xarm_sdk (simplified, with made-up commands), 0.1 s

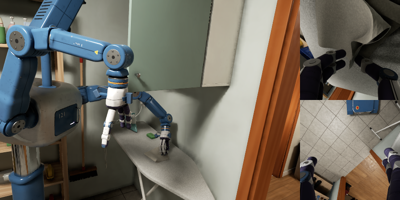R 546 -225 1329, 0 0 -100, 0 100 0, 126, tips 0 -75 146, 12 74 147, -12 74 147. L 589 440 914, 15 -54 -83, 34 82 -47, 17, tips 0 18 146, 12 -16 146, -12 -16 146. Camera 800 -769 1601, -26 93 -26, 96 29 7
right.set_servo_cartesian([546.0, -225.0, 1329.4, -180.0, -0.2, 180.0])
right.set_gripper_position(850)
right.move_thumb(0.0, -74.9, 145.6)
right.move_index(11.5, 73.6, 146.7)
right.move_middle(-11.5, 73.6, 146.7)
left.set_servo_cartesian([589.1, 439.8, 913.8, -150.4, 18.0, 167.4])
left.set_gripper_position(113)
left.move_thumb(0.0, 17.9, 145.6)
left.move_index(11.5, -15.7, 146.1)
left.move_middle(-11.5, -16.2, 146.4)

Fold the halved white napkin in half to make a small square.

right.set_servo_cartesian([546.2, -224.9, 1329.4, -180.0, -0.1, 180.0])
left.set_servo_cartesian([588.7, 438.1, 915.0, -150.4, 17.9, 167.4])
left.set_gripper_position(169)
left.move_thumb(0.0, 21.4, 145.5)
left.move_index(11.5, -20.4, 146.4)
left.move_middle(-11.5, -21.2, 146.4)
